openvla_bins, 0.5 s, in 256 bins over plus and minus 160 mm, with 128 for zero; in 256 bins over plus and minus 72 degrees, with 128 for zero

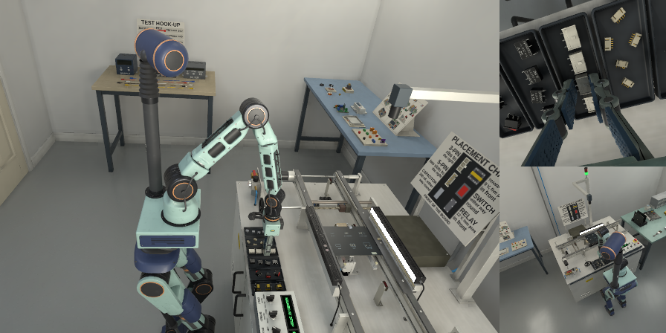R 73 357 1458, -9 84 53, -8 -54 84, 21. Base. Camera 1066, 9 -84 -53

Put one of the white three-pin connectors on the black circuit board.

128 128 128 128 128 128 27 128 128 128
